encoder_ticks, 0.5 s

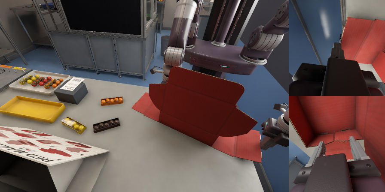R joints -8 34 19 91 0 35 -82, 482 -128 87, 1 0 -100, 100 -1 1, 70. L joints 13 39 23 84 0 34 -14, 485 288 43, -1 0 -100, -3 -100 0, 0. Torso joints 733. Base. Camera 927 -4 527, -64 -36 -68, -49 87 0
1957,2433,2259,3089,2049,2451,1120,70,2194,2492,2314,2999,2043,2438,1886,0,733,0,0,2048

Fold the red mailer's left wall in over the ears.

1957,2450,2258,3077,2054,2460,1113,69,2198,2451,2308,3022,2126,2463,1815,0,733,0,0,2048
